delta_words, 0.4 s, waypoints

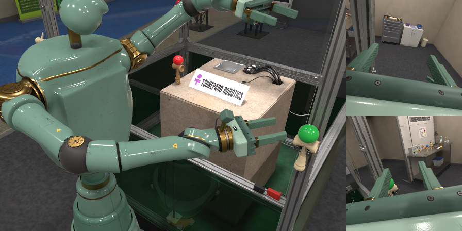R 263 458 645, 98 -13 14, 14 -1 -99, 55. L 298 233 851, 67 10 -73, -74 -1 -67, 97. Camera 1798, 0 54 84, 100 0 0

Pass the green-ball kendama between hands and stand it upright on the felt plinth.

R right 10 down 1 away 19 ccw 1 L near 1
